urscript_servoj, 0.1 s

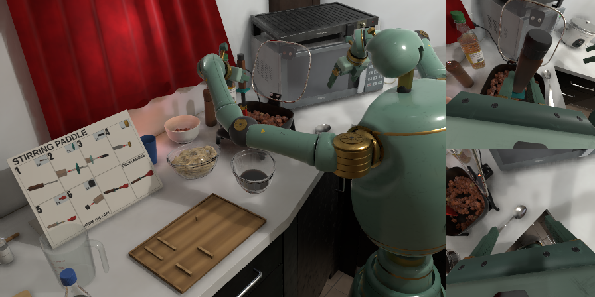R joints 117 46 -75 129 139 -136 -33, 436 -193 1144, 48 -12 -87, -26 -97 -1, 98. L joints 98 25 -55 55 139 -89 -21, 668 97 1192, 22 -84 -49, -97 -24 -1, 26. Torso joints 290. Base. Camera -497 1090 1801, 69 -52 -51, -64 -77 -8
servoj([2.0457, 0.7976, -1.3104, 2.2565, 2.4233, -2.3807, -0.5744]) # right
rq_move(29) # right
servoj([1.7052, 0.4393, -0.9626, 0.9552, 2.4193, -1.5552, -0.3708]) # left
rq_move(194) # left
set_torso([0.290])
set_base([0.000, 0.000, 0.0000])

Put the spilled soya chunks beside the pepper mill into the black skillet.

servoj([2.0491, 0.7972, -1.3110, 2.2568, 2.4260, -2.3812, -0.5728]) # right
servoj([1.6871, 0.5094, -0.9897, 1.1159, 2.4192, -1.4929, -0.3161]) # left
rq_move(255) # left
set_base([0.000, 0.000, -0.0006])
